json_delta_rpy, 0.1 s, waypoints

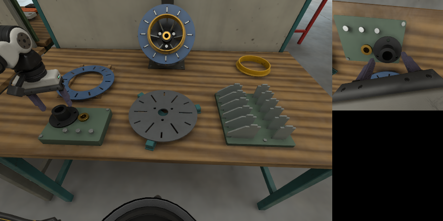R 728 243 98, 0 0 -100, 0 100 0, 74. Base. Camera 247 -21 499, 66 -18 -73, -26 -97 0

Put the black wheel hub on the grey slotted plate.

{"arm": {"position": {"x": 0.0, "y": 0.0, "z": -10.0}, "rotation": {"roll": 0.1, "pitch": -0.1, "yaw": 0.1}}}
